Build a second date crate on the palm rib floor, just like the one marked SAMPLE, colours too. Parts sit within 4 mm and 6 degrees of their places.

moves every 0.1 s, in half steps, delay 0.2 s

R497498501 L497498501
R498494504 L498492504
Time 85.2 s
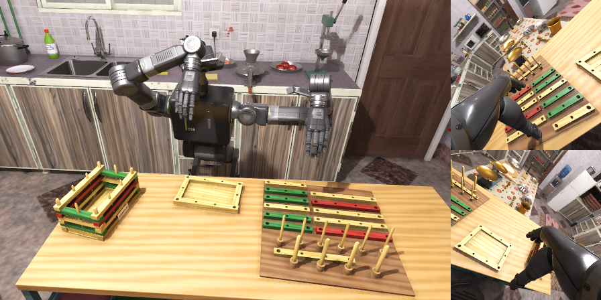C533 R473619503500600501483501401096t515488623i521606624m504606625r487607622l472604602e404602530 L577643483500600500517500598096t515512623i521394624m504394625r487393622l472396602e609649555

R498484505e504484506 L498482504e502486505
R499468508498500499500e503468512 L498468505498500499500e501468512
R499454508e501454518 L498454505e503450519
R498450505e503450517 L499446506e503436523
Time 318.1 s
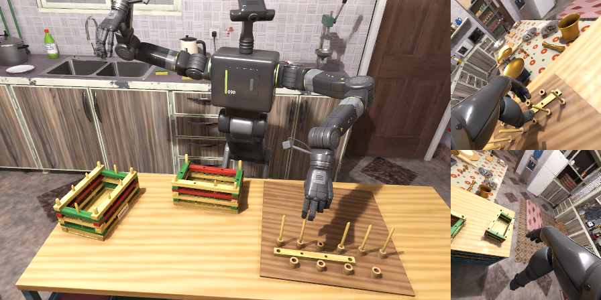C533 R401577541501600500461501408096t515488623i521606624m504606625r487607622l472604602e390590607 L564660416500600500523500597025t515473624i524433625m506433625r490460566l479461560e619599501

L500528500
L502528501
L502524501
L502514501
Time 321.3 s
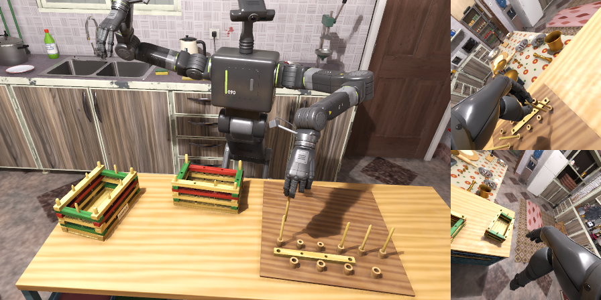C533 R401577542501600500461501408096t515488623i521606624m504606625r487607622l472604602e390590607 L548647425500600500535500594000t515461625i524445625m506447625r490460564l479460558e616593500

L387480564501528503500
L387480564499528502500
L387482564500528500500
L388482564502528501500e435486484
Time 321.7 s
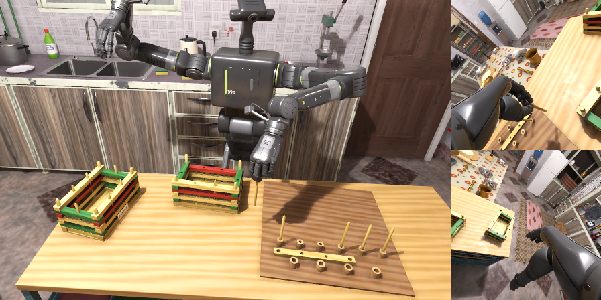C533 R401577541501600501461501408096t515488623i521606624m504606625r487607622l472604602e390590607 L524643438499600500553500585000t515461625i524445625m506447625r490460564l479460558e607589497

L388480564501528503500e427480487
L389478562499526502500
L391480563499528502500
L396482563499526502500
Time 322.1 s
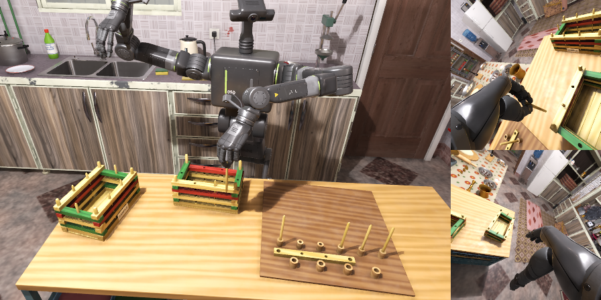C533 R401577541501600500461501408096t515488623i521606624m504606625r487607622l472604602e390590607 L501639451499600501568500573000t515461625i524445625m506447625r490460564l479460558e594586494

L413496553501522503500
L443520534499514502500e453508497
L476528514
L496516505500502500500
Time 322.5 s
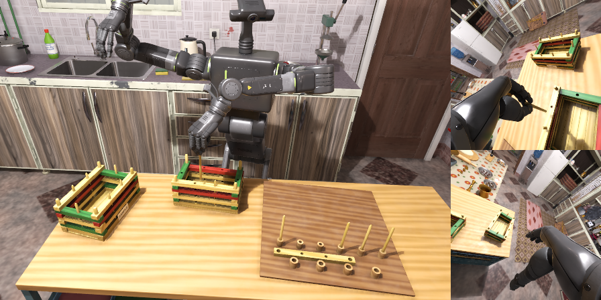C533 R400577541501600500461501408096t515488623i521606624m504606625r487607622l472604602e390590606 L479637463499600501580501559000t516461625i524445625m506447625r490460564l479460558e578585492

hold
hold
hold
L500502500
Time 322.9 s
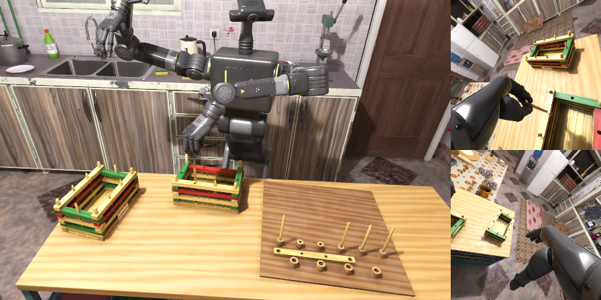C533 R401577541501600500461501408096t515488623i521606624m504606625r487607622l472604602e390590606 L476640465499600501582501557000t516461625i524445625m506447625r490460564l479460558e575586492

L501506498
L503508499
L503506499
hold
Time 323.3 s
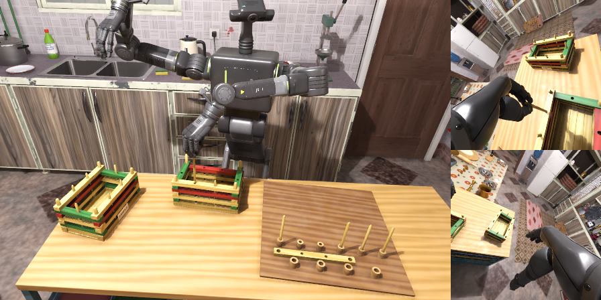C533 R400577541501600500461501408096t515488623i521606624m504606625r487607622l472604602e390590606 L476641465499600501582501557000t516461625i524445625m506447625r490460564l479460558e575587492

hold
hold
L504506502
L504514500
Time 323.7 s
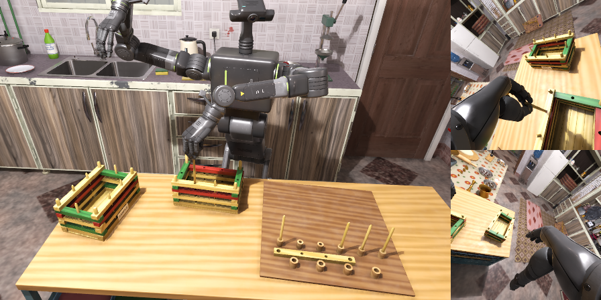C533 R401577541501600500461501408096t515488623i521606624m504606625r487607622l472604602e390590606 L476642465499600501582501557000t516461625i524445625m506447625r490460564l479460558e575588492

L504520500498500499500
L504518502
hold
L503502503499500502500
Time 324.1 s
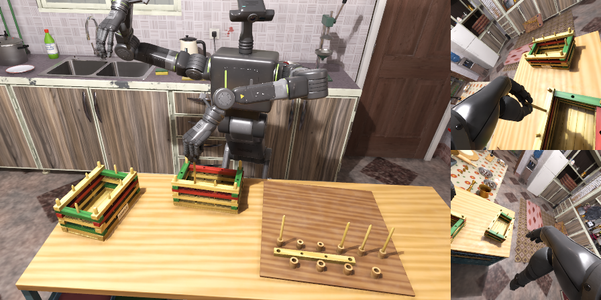C533 R401577541501600500461501408096t515488623i521606624m504606625r487607622l472604602e390590606 L476645464499600500582501557000t516461625i524445625m506447625r490460564l479460558e575589491

L502498501
hold
hold
L504516502
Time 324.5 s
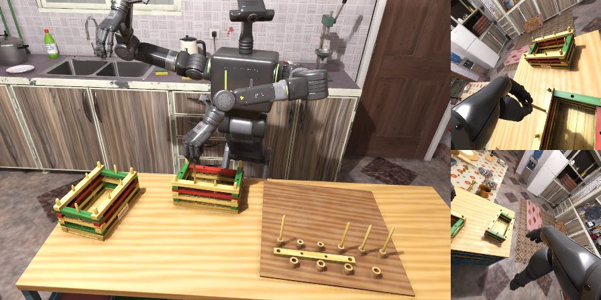C533 R401577541501600500461501408096t515488623i521606624m504606625r487607622l472604602e390590606 L476647465498600500582502557000t516461625i524445625m506447625r490460564l479460558e575589491

L504536502
L504550502e493522495
L503550499e491518496
L503550499
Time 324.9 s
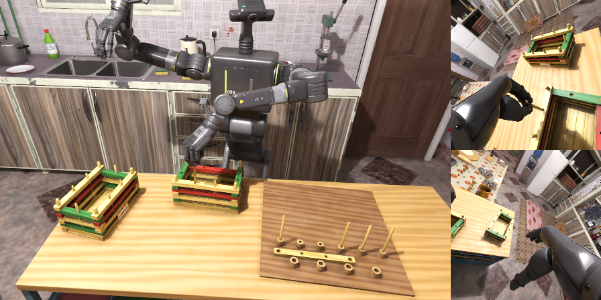C533 R401577541501600500461501408096t515488623i521606624m504606625r487607622l472604602e390590606 L476651465499600500582501557000t516461625i524445625m506447625r490460564l479460558e575591491

L502548501
L502542501
L502534501
L504526502
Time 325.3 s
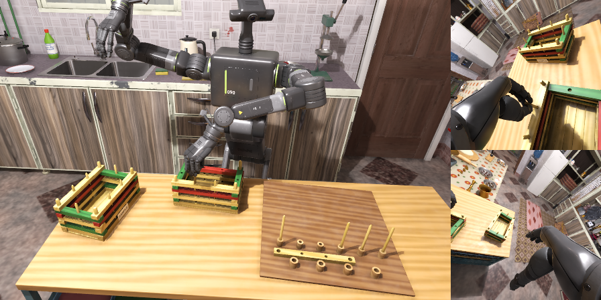C533 R401577541501600500461501408096t515488623i521606624m504606625r487607622l472604602e390590606 L476662465499600500582501557000t516461625i524445625m506447625r490460564l479460558e574596490

L504524502
L502522501
L502520501
L502510501
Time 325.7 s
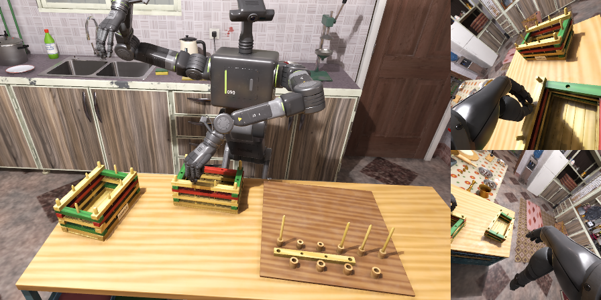C533 R401577541501600500461501408096t515488623i521606624m504606625r487607622l472604602e390590606 L476668465498600500582501557000t516461625i524445625m506447625r490460564l479460558e573599489

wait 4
Lt500501500i500499500m500499500
Lt500502500i500498500m500498500
Lt500503500i500497500m500497500
Lt500503500i500497500m500497500
